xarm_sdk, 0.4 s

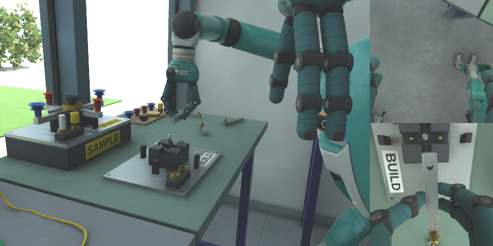R 533 -53 947, 4 -1 -100, 94 -33 4, 9, tips 0 -13 144, 12 13 146, -12 13 146. L 392 466 1088, 0 0 -100, 0 -100 0, 126, tips 0 75 145, 12 -74 147, -12 -74 147. Base. Camera 497 790 1150, 2 -96 -26, -100 -3 3
right.set_servo_cartesian([532.7, -53.5, 947.0, 177.7, -0.2, 71.0])
right.set_gripper_position(63)
right.move_thumb(0.0, -13.1, 144.3)
right.move_index(11.5, 13.3, 146.3)
right.move_middle(-11.5, 13.3, 146.3)
left.set_servo_cartesian([392.0, 466.0, 1087.9, 180.0, 0.0, 0.1])
left.set_gripper_position(850)
left.move_thumb(0.0, 75.1, 145.4)
left.move_index(11.5, -74.1, 146.5)
left.move_middle(-11.5, -74.1, 146.5)
base.move(0.0, 0.0, 0.0)

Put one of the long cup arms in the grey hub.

right.set_servo_cartesian([531.7, -51.0, 939.7, 177.7, -0.3, 68.7])
right.set_gripper_position(0)
right.move_thumb(0.0, 16.3, 126.5)
right.move_index(11.5, -12.6, 133.4)
right.move_middle(-11.5, -12.6, 133.3)
left.set_servo_cartesian([392.1, 465.3, 1088.2, 180.0, 0.0, 0.0])
base.move(-0.2, -0.2, 0.0)
